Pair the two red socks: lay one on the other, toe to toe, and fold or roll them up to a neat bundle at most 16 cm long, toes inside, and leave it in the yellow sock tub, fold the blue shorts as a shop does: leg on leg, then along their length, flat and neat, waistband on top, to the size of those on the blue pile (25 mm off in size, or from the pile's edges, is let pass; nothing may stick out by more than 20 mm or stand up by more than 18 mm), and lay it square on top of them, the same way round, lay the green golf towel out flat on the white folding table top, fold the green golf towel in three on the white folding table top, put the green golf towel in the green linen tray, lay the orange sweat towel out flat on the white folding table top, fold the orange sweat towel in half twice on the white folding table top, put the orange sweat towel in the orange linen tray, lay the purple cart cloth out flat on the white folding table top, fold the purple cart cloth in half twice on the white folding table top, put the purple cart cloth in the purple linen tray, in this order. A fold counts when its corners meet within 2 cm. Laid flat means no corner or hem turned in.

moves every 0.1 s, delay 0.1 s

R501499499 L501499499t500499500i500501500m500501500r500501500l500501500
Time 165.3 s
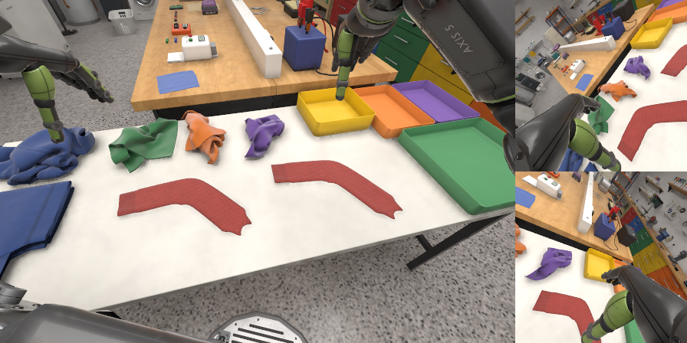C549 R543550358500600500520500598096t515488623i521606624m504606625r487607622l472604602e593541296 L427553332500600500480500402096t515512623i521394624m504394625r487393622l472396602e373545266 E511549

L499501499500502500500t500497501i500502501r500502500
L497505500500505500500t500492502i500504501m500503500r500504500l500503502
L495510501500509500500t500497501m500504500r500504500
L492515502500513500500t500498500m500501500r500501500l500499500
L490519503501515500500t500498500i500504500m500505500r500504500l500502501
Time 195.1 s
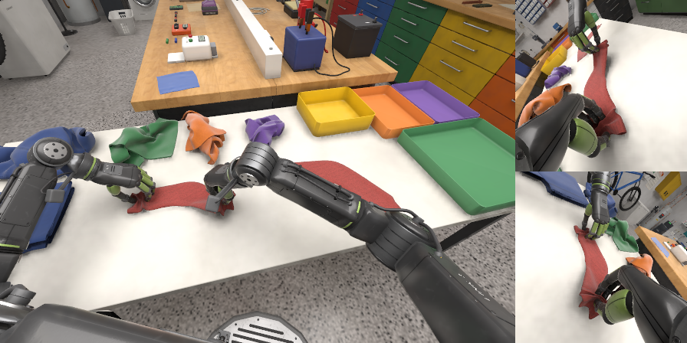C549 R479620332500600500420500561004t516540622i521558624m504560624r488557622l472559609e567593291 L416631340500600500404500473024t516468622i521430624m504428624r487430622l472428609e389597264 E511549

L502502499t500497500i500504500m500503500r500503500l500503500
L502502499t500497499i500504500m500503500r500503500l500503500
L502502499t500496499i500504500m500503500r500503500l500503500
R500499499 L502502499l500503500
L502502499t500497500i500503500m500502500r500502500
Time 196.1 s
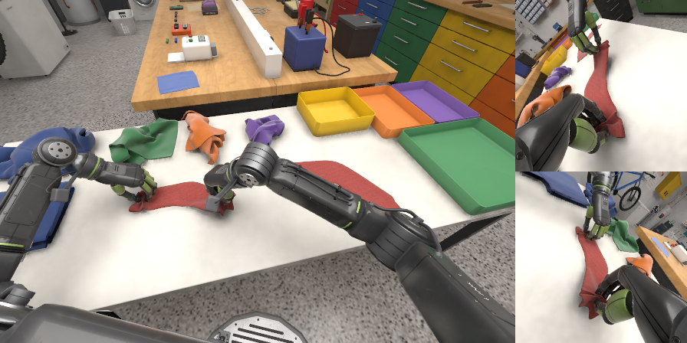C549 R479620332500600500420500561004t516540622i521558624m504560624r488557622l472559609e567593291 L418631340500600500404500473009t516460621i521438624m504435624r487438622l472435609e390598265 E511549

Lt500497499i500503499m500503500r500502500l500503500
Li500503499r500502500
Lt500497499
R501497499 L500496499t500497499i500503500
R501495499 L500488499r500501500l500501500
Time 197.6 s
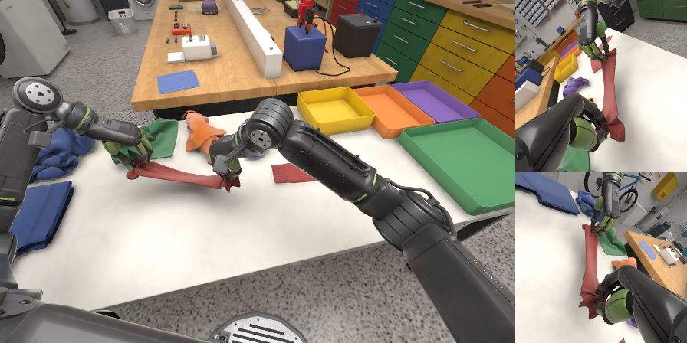C549 R485601338499600500420500561004t516540622i521558624m504560624r488557622l472559609e569583296 L424602349500600499404499473003t516459622i520441625m504441624r488443622l473441609e389586280 E511549

R514496502 L515496507
R515496502 L517496506
R517496502 L518496506501501500500
R518496502500501500500 L519496507
R520497503 L521496507501501499500
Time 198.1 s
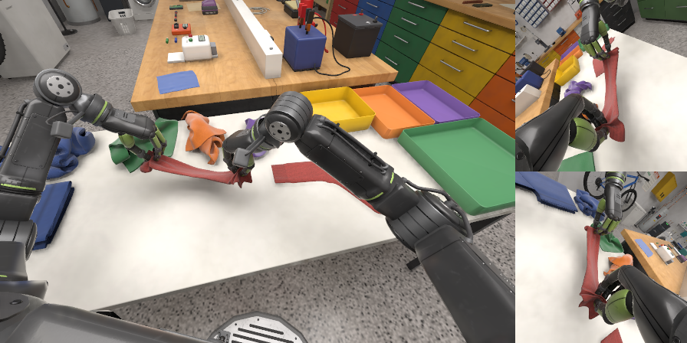C549 R493599340500600500421500561004t516540622i521558624m504560624r488557622l472559609e574583295 L432600354500600500403500474003t516459622i520441625m504441624r488443622l473442609e393587287 E511549

R520497503 L522496507
R522497504500501500500 L523497507
R523497504 L523497507502501500500
R524498504500501500500 L525497507
R526498504 L527497508501501499500
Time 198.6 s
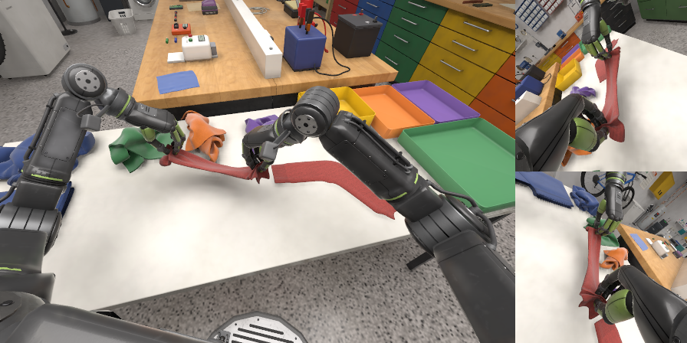C549 R504598342500600500422500562004t516540622i521558624m504560624r488557622l472559609e582582293 L444599358500600501403501476003t516459622i520441625m504441624r488443622l473442609e399588293 E511549

R527498504500502500500 L529497508501501499500
R528497505 L530497507502501500500
R529497505500502500500 L530497507502502500500
R530497505 L531497508
R532497506500502499500 L533497508501501499500
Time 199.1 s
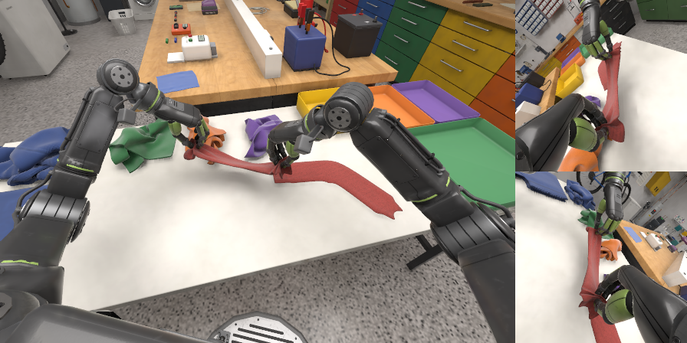C549 R519598345499600500424500565004t516540621i521558624m504560624r488557622l472559609e591582289 L460599363501600503402502478003t516459622i520441625m504441624r488443622l473442609e408589301 E511549

R534497506 L534498508502501499500
R535498506500502500500 L535498509502502499500
R536499505500502500500 L537498509502502499500
R537498506500502500500 L538498509502502499500
R537498506500502500500 L539498509502502499500
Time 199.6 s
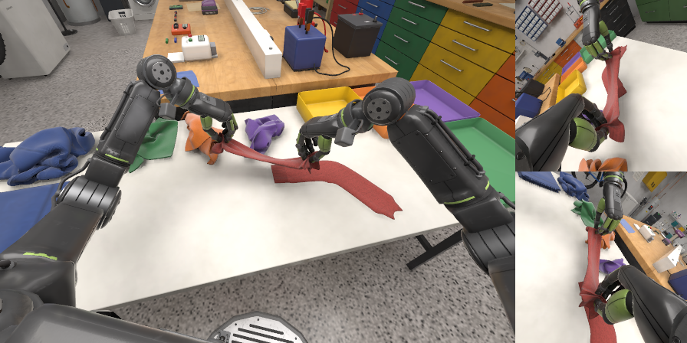C549 R540597350500600500426500567004t516540621i521558624m504560624r488557622l472559609e602581283 L481598369503600505402504482003t516459622i520441625m504441624r488443622l473442609e423588310 E511549

R539499506500503500500e517494489 L540498509503502499500
R540499506500503500500 L542498508
R542498507500503500500 L543498508502502499500
R543498507500503500500 L544498509503502498500
R544499507500503500500 L544499510503502498500
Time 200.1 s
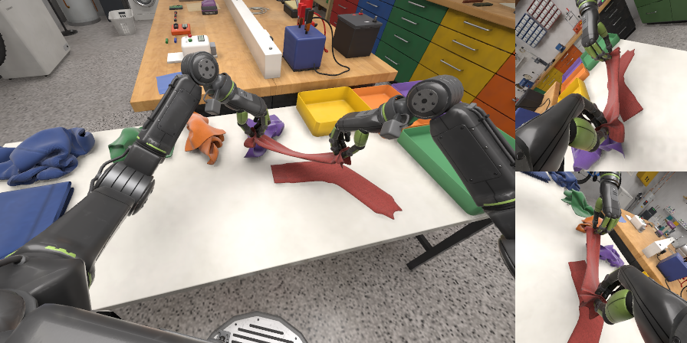C549 R559597353500600500430500571004t516540621i521558624m504560624r488557622l472559609e609578278 L502598374505600508401506485003t516459622i520441625m504441624r488443622l473442609e436586316 E511549

R544499506500503500500m500499500 L545499510503502499500
R545499507500503499500 L547498510503502499500
R545498508500503499500 L547498510503502498500
R540498507 L542498508502502498500
R533498505501502500500t500503500i500497500r500499500 L535498507502501498500
